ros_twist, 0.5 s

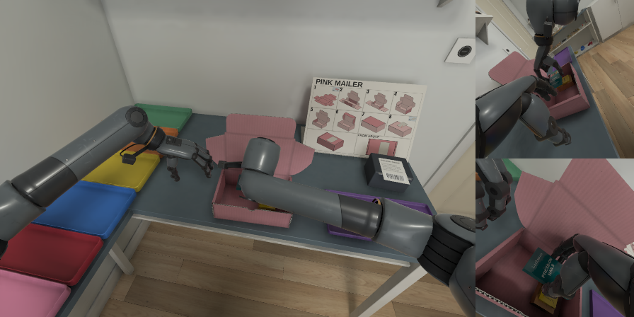R 612 31 890, 1 -1 -100, 100 -1 1, 53, tips 16 11 124, 27 80 125, 6 80 125, -14 43 56. L 581 217 923, 4 -16 -99, -24 96 -17, 80, tips 17 2 124, 28 -95 125, 6 -95 125, -17 -95 121. Base. Head 9 41. Camera 133 13 1401, 74 11 -66, 15 -99 0

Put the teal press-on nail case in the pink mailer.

right_twist: {linear: {x: 0.004, y: 0.076, z: -0.077}, angular: {x: 0.00, y: 0.00, z: 0.00}}
right_gripper: {position: 0.038}
right_thumb: {thumb_x: 0.000, thumb_y: 0.000, thumb_z: 0.000}
right_index: {index_x: 0.000, index_y: 0.000, index_z: 0.000}
right_middle: {middle_x: 0.000, middle_y: 0.000, middle_z: 0.000}
right_ring: {ring_x: 0.000, ring_y: 0.000, ring_z: 0.000}
left_twist: {linear: {x: 0.000, y: 0.000, z: 0.000}, angular: {x: 0.00, y: 0.00, z: 0.00}}
left_gripper: {position: 0.080}
left_thumb: {thumb_x: 0.000, thumb_y: 0.000, thumb_z: 0.000}
left_index: {index_x: 0.000, index_y: 0.000, index_z: 0.000}
left_middle: {middle_x: 0.000, middle_y: 0.000, middle_z: 0.000}
left_ring: {ring_x: 0.000, ring_y: 0.000, ring_z: 0.000}
cmd_vel: {linear: {x: 0.000, y: 0.000}, angular: {z: 0.000}}
head: {pan: 0.00, tilt: 0.00}
